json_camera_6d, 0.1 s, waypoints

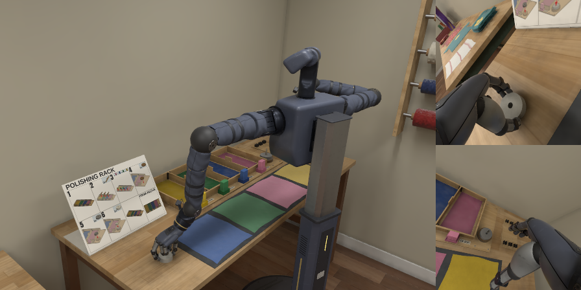R 418 -173 2190, -4 93 38, -57 -33 76, 96, tips 15 -12 123, 21 106 124, 4 106 125, -13 107 122, -28 104 102. L -207 434 1543, -4 93 38, 90 -13 41, 48, tips 15 -15 124, 24 -79 126, 6 -79 125, -10 -40 60, -21 -40 55. Base. Camera 1009, 4 -93 -38
{"right": {"position": [0.418, -0.173, 2.190], "rotation": [-0.824, 0.187, -0.535, -0.566, -0.330, 0.756], "gripper": 0.096, "thumb": [0.015, -0.012, 0.123], "index": [0.021, 0.106, 0.124], "middle": [0.004, 0.106, 0.125], "ring": [-0.013, 0.107, 0.122], "little": [-0.028, 0.104, 0.102]}, "left": {"position": [-0.207, 0.434, 1.543], "rotation": [-0.429, -0.356, 0.830, 0.902, -0.131, 0.410], "gripper": 0.048, "thumb": [0.015, -0.015, 0.124], "index": [0.024, -0.079, 0.126], "middle": [0.006, -0.079, 0.125], "ring": [-0.010, -0.040, 0.060], "little": [-0.021, -0.040, 0.055]}, "base": [0.000, 0.000, 0.000]}

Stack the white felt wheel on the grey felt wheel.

{"right": {"position": [0.418, -0.173, 2.190], "rotation": [-0.824, 0.186, -0.535, -0.565, -0.331, 0.756], "gripper": 0.096, "thumb": [0.015, -0.012, 0.123], "index": [0.021, 0.106, 0.124], "middle": [0.004, 0.106, 0.125], "ring": [-0.013, 0.107, 0.122], "little": [-0.028, 0.104, 0.102]}, "left": {"position": [-0.200, 0.397, 1.537], "rotation": [-0.430, -0.355, 0.830, 0.902, -0.128, 0.412], "gripper": 0.034, "thumb": [0.016, -0.036, 0.121], "index": [0.023, -0.069, 0.124], "middle": [0.006, -0.069, 0.123], "ring": [-0.010, -0.041, 0.058], "little": [-0.021, -0.040, 0.053]}, "base": [0.000, 0.000, 0.000]}
